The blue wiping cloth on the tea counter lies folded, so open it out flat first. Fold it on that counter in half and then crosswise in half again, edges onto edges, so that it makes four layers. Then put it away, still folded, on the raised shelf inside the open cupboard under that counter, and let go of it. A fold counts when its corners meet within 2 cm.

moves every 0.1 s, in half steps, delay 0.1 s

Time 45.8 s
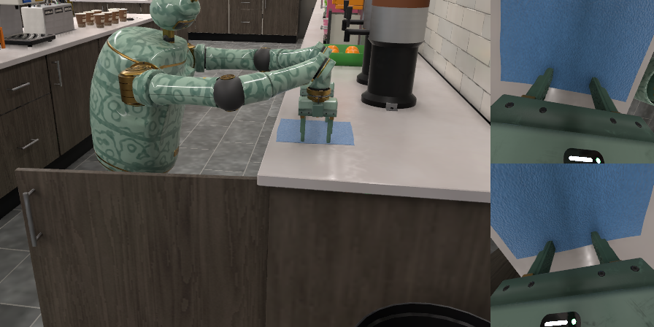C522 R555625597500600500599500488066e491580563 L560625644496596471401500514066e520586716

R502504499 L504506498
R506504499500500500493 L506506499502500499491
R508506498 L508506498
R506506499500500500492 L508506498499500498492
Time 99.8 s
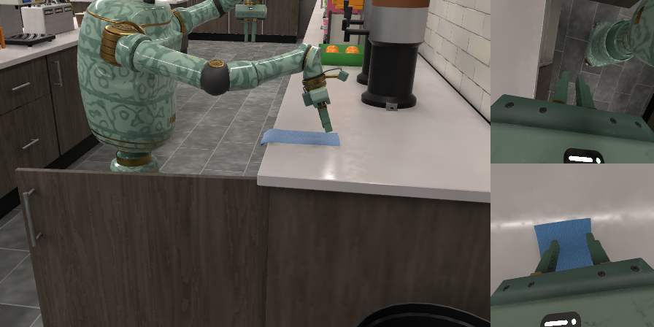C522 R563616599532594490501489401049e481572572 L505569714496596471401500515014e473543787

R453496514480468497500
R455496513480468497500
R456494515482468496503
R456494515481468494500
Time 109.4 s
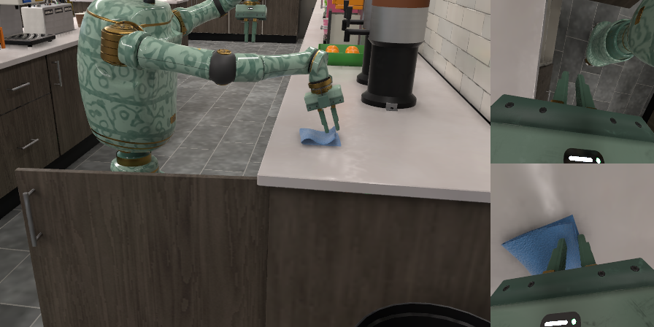C522 R570620607533594494593466485022e485567581 L505570713496596471401500515014e473543787

R507454496499500489500
R490448499501500502509
R474460498502500517500
R466480496505500529510
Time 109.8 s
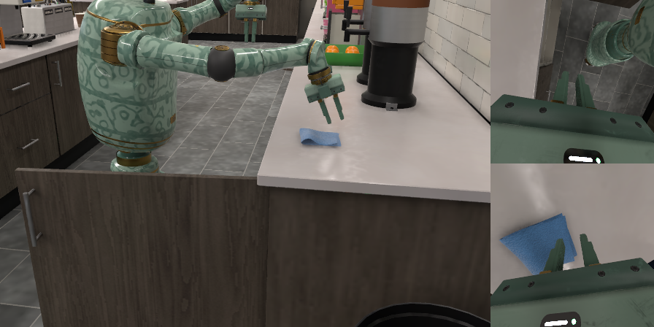C522 R569610607535594494592465485031e485562577 L505569714496596471401500515014e473543787

R461492496506500536500
R459498495506500536507
R458498493506500536500
R460496494506500536500
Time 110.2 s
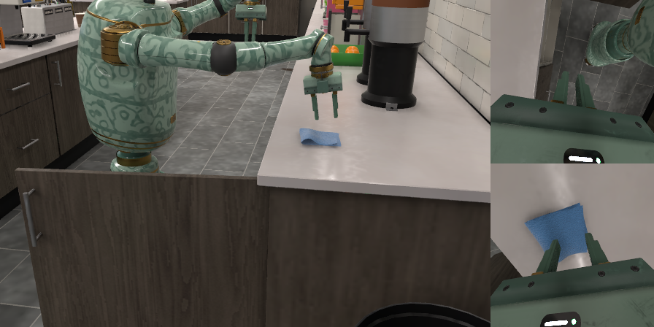C522 R562610606513599497598486484046e486560581 L505570714496596471401500515014e473543787

R476496497504500523500
hold
R496500500
hold
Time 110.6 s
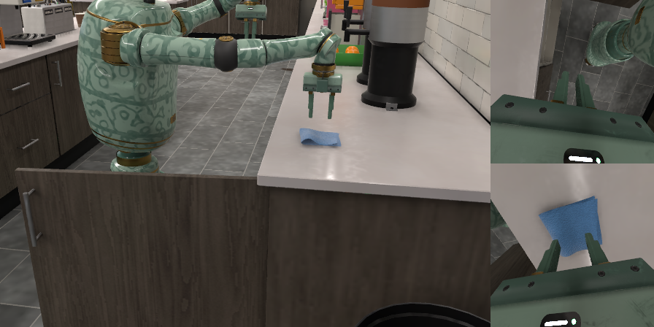C522 R558609605500600500599500484046e488559587 L505570714496596471401500515014e473543787

hold
R510528492500492500477
R517556486500486500500
R513558491500488500500
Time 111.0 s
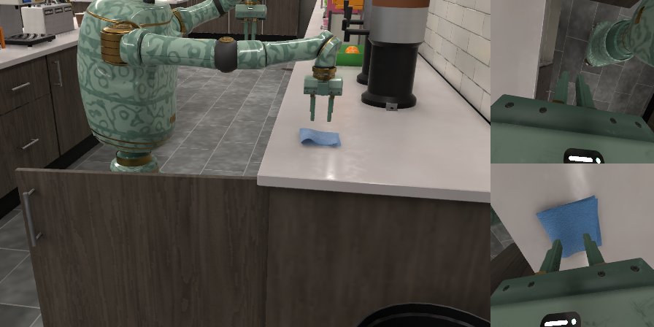C522 R559613604500600500599500487024e488559588 L505569714496596471401500515014e473543787

R507542496
R502532499
R500528500
R500518500
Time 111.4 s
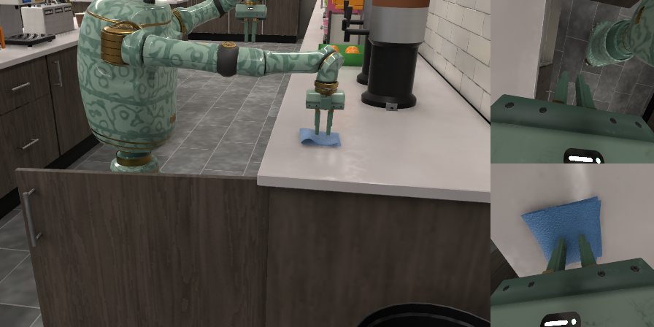C522 R560622603500600500600500491023e489564593 L505569714496596471401500515014e473543787

hold
R499498498500500500497
R499498498500500500509
hold
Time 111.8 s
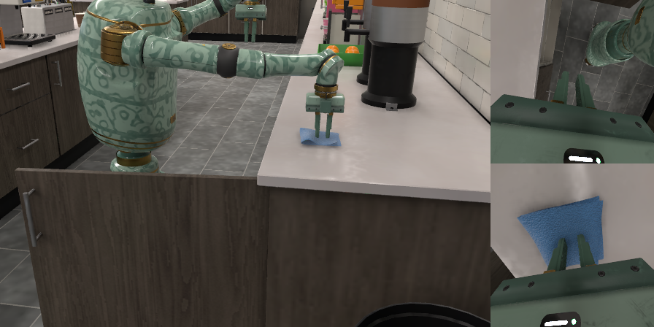C522 R560624603500600500600500491020e489565594 L505570714496596471401500515014e473543787

hold
hold
hold
R500500500
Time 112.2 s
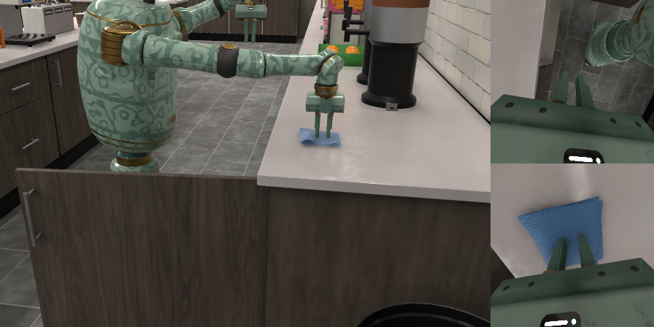C522 R560624603500600500600500491022e489565594 L505570714496596471401500515014e473543787

R500502500
R498504501
hold
R489502504
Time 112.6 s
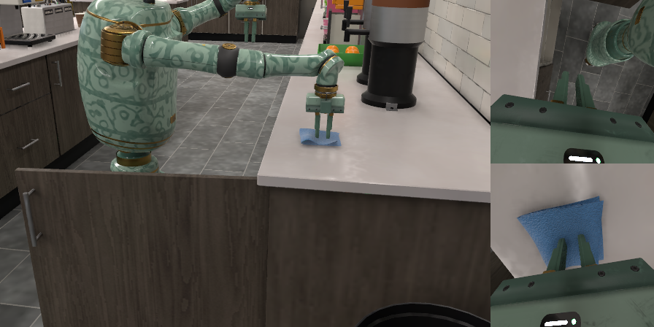C522 R560624603500600500600500491022e489565594 L505570714496596471401500515014e473543787

R468502513502502499500
R452504517502504499500
R443504517501504502500
R444504519501504502500
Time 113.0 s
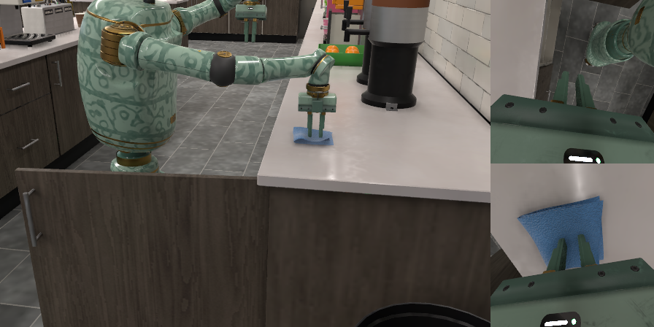C522 R552624606501600500599499489022e485569579 L505569713496596471401500515014e473543787

R445504521501504502500
R445504521501504502500
R445504521501504502500
R444504522501504502500
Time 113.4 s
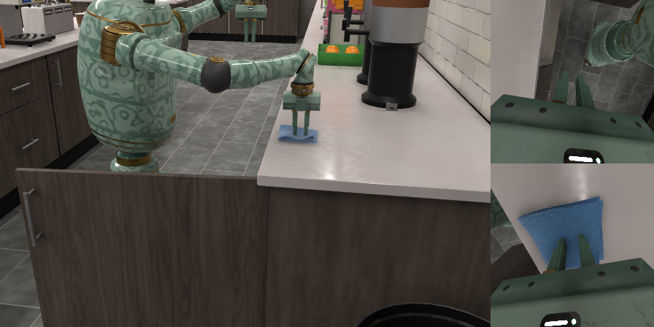C522 R543624610502600500599499487022e481570571 L505570713496596471401500515014e473543787

R444504522500504504500
R456504515
R477504508501502502500
hold
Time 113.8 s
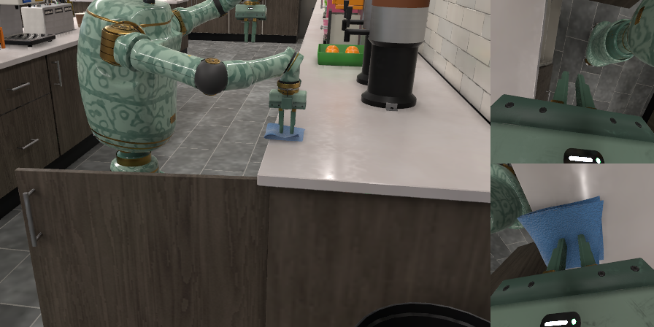C522 R534624614501600500599499484022e479570566 L505570714496596471401500515014e473543787

hold
hold
R488474502
R475454504499500498507
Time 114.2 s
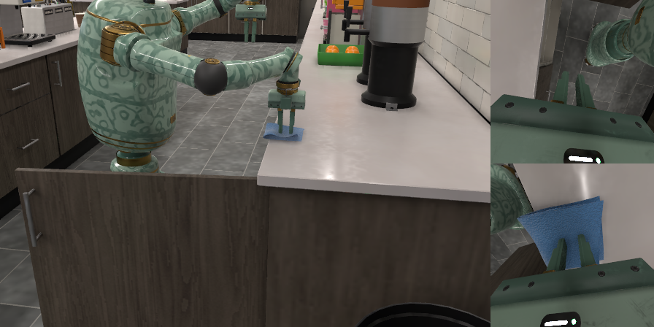C522 R533622614500600501599500484022e478569565 L505570713496596471401500515014e473543787

R472456504495500487500
R471474502494500476506
R473484501493500470500
R474490503491500466507
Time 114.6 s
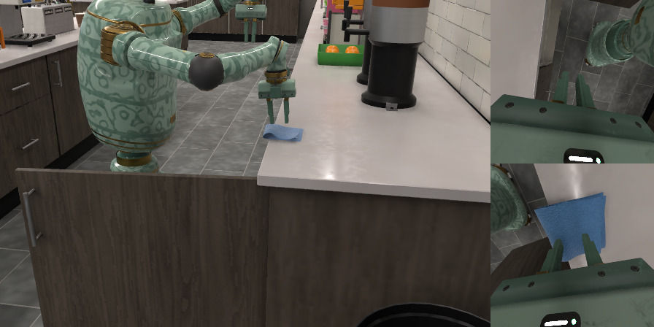C522 R527616614516599496597483484035e474565558 L505570713496596471401500515014e473543787

R472492504491502466500
R472490504492502465507
R474488503492500465500
R472490504491500466507
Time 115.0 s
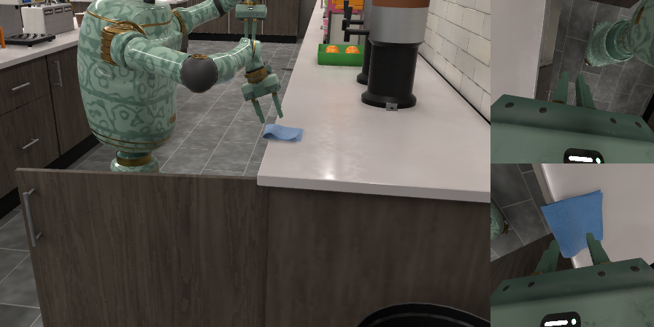C522 R522613615541591490589458485049e471566553 L505570713496596471401500515014e473543787

R473492505491502466500
R475494504491502466504
R479500503491500466500
R479508503492500465500
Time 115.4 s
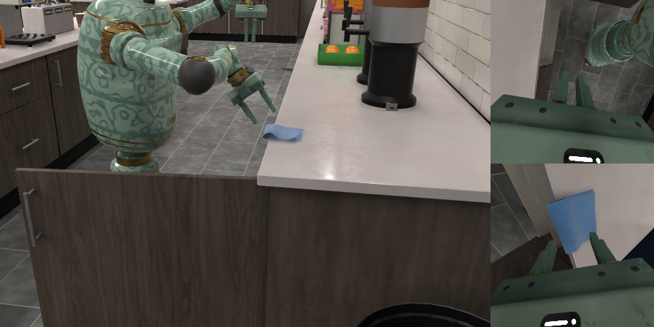C522 R517612616560578485578438488060e470566553 L505570714496596471401500515014e473543787

R480518502494500464500
R483526502495500466500
R486530503495500466500
R488536502494500464500
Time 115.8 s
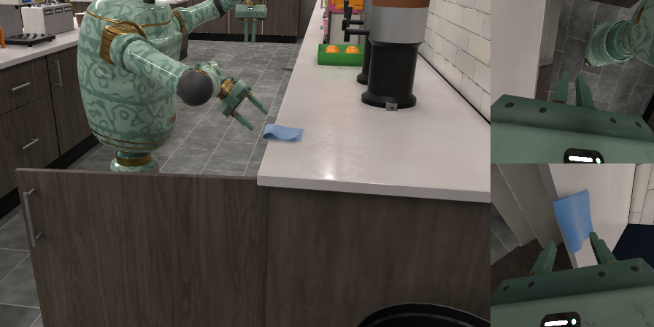C522 R513617617578560482559420490060e469574554 L505570713496596471401500515014e473543787

R487536500494500464500
R485534501493500467500
R489520501496500480500
R496506502498500492500
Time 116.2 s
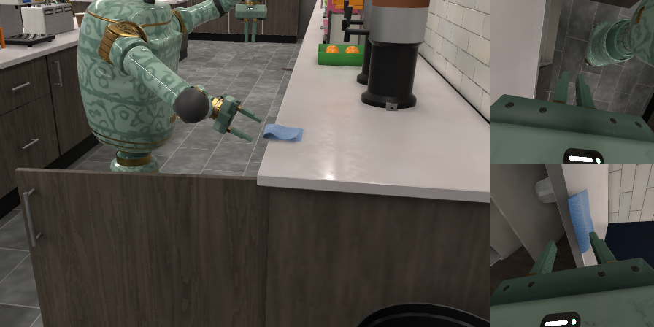C522 R510624617590539480538408494060e466587557 L505570713496596471401500515014e473543787

R500500500
hold
R502500499
R513500500499500494500
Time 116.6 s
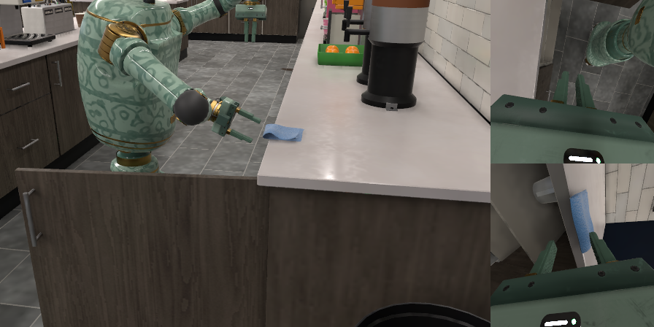C522 R510624617591537479537407494060e466588557 L505570713496596471401500515014e473543787

R527500499498500488500
R534502500499500485500e517486511
R534500500500500487497
R531500499498500488500
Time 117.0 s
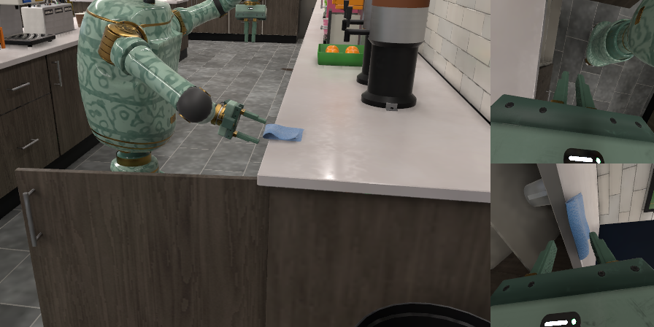C522 R516625617594528479528404495059e468587559 L505570714496596471401500515014e473543787

R525498500498500488466
R516496500
R507494501499500498472
R502494499
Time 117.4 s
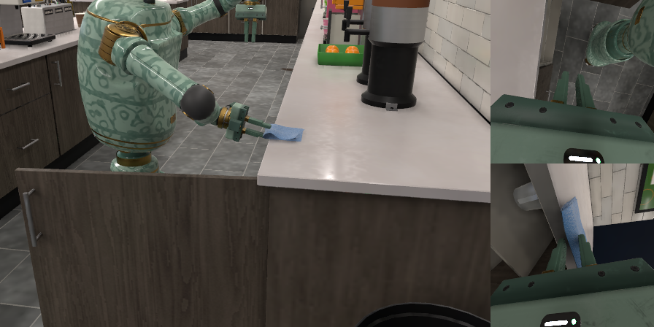C522 R521624617595522479522402496011e470586561 L505570714496596471401500515014e473543787

R499496498
R500492500
R498492501
R498492501
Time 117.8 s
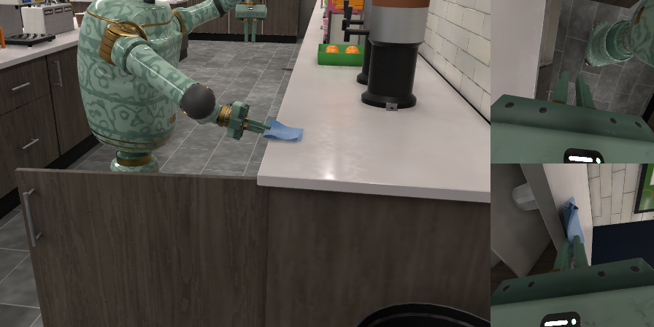C522 R521623617595522478522402497007e470585560 L505570713496596471401500515014e473543787

R500492500
hold
hold
hold
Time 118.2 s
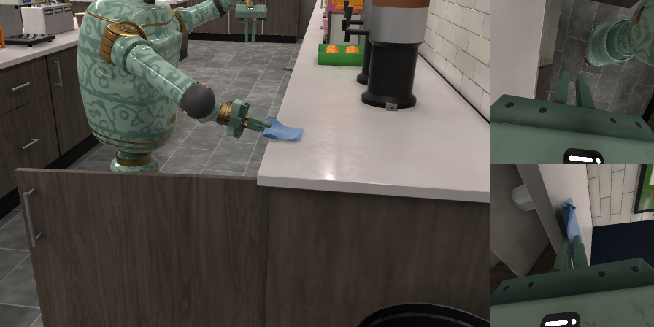C522 R521622617595522478522402497007e470585560 L505570714496596471401500515014e473543787

hold
Re509486504
Re523468513
Re531456519
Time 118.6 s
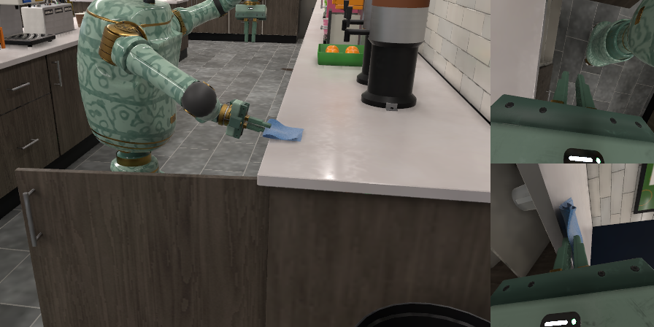C522 R521622617595522479522402497007e472582561 L505569713496596471401500515014e473543787

Re532454526
Re527462524
hold
hold
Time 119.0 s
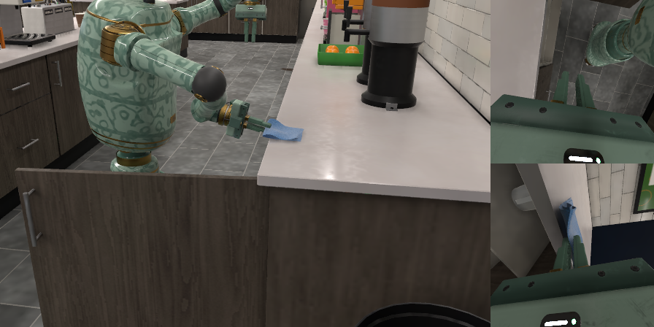C522 R521622617595522479522402497007e477575565 L505570714496596471401500515014e473543787

hold
R480478502504500511500
R462462505508500523500e494472476
R449472507509500520500e490492482
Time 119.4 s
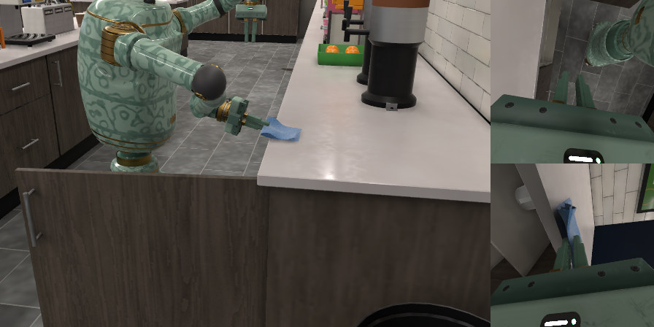C522 R519619617594528479528404495007e477573564 L506570713496596471401500515014e473543787

R447496508504500511500e487524489
R460536501500498504500e488540500
R477570492
R496592484500498500500e487540500
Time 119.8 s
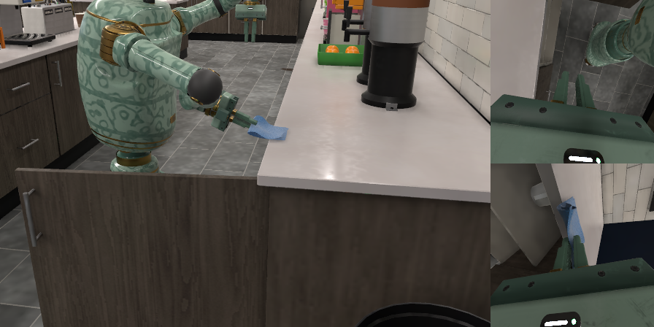C522 R509622618591536481535407493007e475576562 L505570714496596471401500515014e473543787

R509600479e478544494
R517602473501498497500e472550490
R525598466501498493500e467552490
R529596461500498491500e464550492
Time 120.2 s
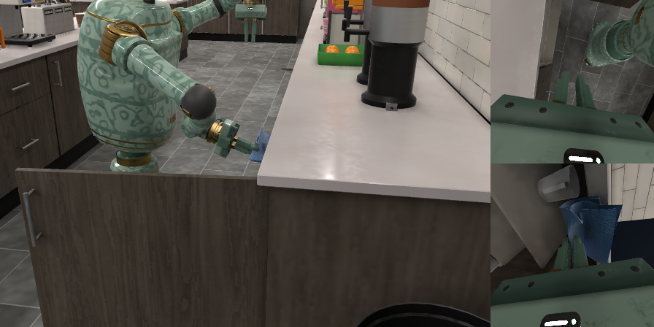C522 R512643613592534481533406493007e470586562 L505570714496596471401500515014e473543787

R530588463498496492500e466548496
R519552476497496495500e478528498
R506520490499498498500
hold
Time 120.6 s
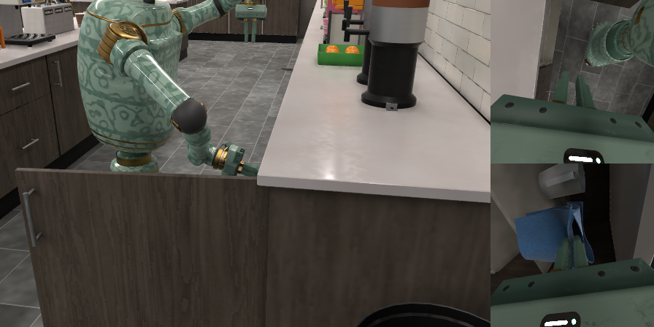C522 R517658607594528482528404495007e464595561 L505569713496596471401500515014e473543787

hold
R500498500
hold
hold
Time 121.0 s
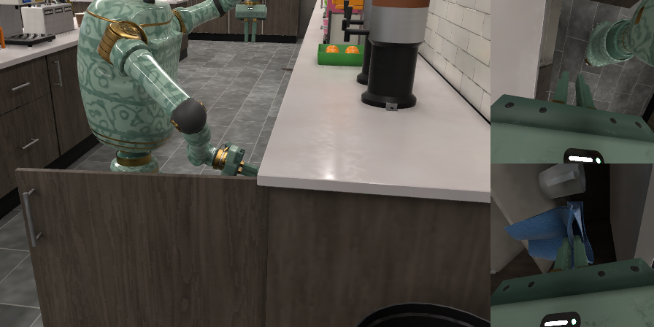C522 R517658607594528482528404495007e464595561 L505570713496596471401500515014e473543787

R500500500
R498512501e462542480 L500510500e506518499
R497530504501500502500e422588465 L502528499e513542500
R499544498e408610468 L502544499501500502500e518558499
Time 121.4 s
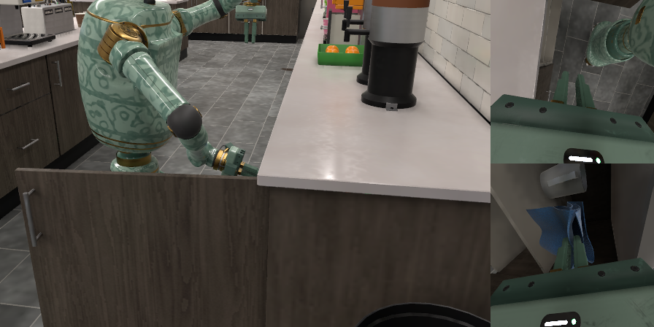C522 R517660607594529482529404494007e461599559 L505571714496596471401500514014e473544787

R501550497e409610484 L502552499e516562500
R499548498e421598493 L500550500e513560502
R499540498e432586501 L498542501e511554503
R499498498502500499500 L498498492e500498500
